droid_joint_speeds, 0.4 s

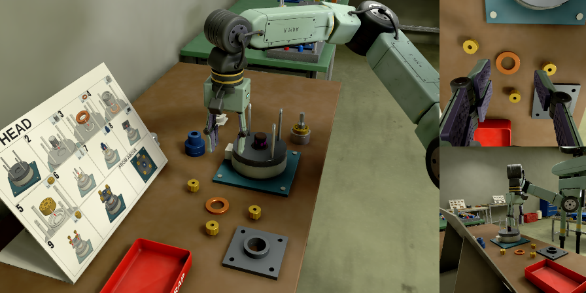R joints 57 112 -78 105 -66 95 -40, 685 -3 158, 1 0 -100, -100 -2 -1, 49. Torso joints 616. Base. Camera 451 713 643, 28 -79 -55, -95 -32 -1

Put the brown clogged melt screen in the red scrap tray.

[0.44, 0.03, 0.28, -0.07, 0.11, 0.27, -0.38, 0.59, 0.000, 0.000, 0.000, 0.000]
